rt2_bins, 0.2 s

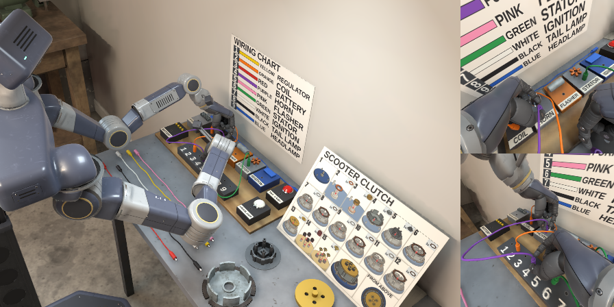R 586 40 72, -23 51 -83, 91 41 0, 8, tips 15 30 125, 15 63 125, 7 43 74, -10 40 66, -22 39 59. L 697 89 77, -10 -27 -96, -98 18 5, 8, tips 15 -31 124, 16 -63 125, 6 -43 74, -10 -40 66, -22 -39 60. Base. Camera -101 -1022 1114, 46 62 -63, 82 -57 4

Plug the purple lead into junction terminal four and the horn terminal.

0 128 128 128 128 128 128 233 128 128 128 128 128 128 128 128 128 128 128 128 128 128 128 128 129 130 128 128 128 235 128 128 128 128 128 128 128 128 128 128 128 128 128 128 128 128 128 128
